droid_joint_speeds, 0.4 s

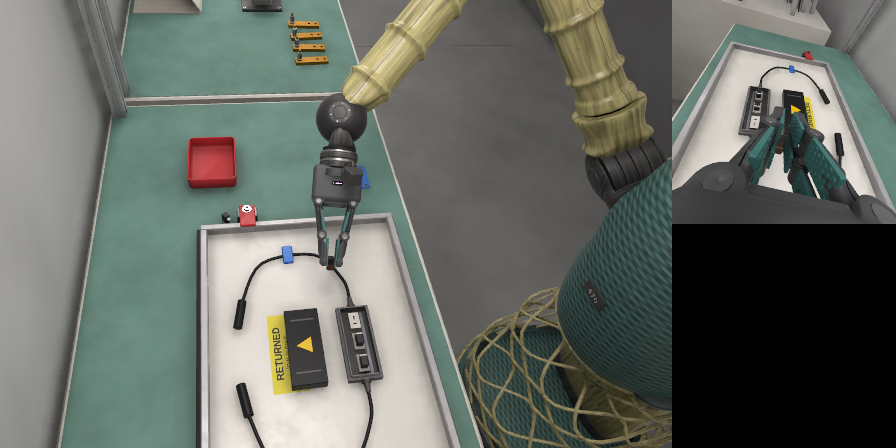R joints 150 30 22 111 28 -35 83, 723 -70 113, 17 80 -58, 98 -21 -1, 11. Torso joints 430. Camera 868 400 804, -18 -60 -78, -98 18 9

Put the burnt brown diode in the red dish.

[0.12, 0.14, -0.29, -0.05, 0.09, 0.26, 0.10, 1.00, 0.000]
